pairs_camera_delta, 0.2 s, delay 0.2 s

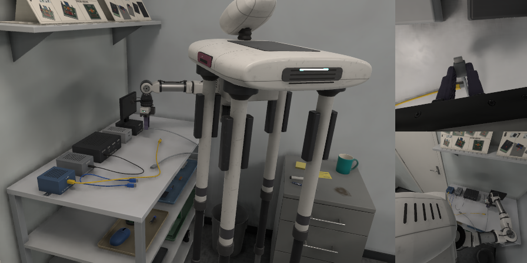R -281 -27 1736, -5 93 36, 10 -36 93, 19. Base. Camera 686, 4 -93 -36

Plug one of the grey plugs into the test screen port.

position x=-2 y=-4 z=+53 rotation rx=-0.1 ry=+6.9 rz=+2.5 grip=-19 | base forward=+0 left=+0 turn_left=+0.0
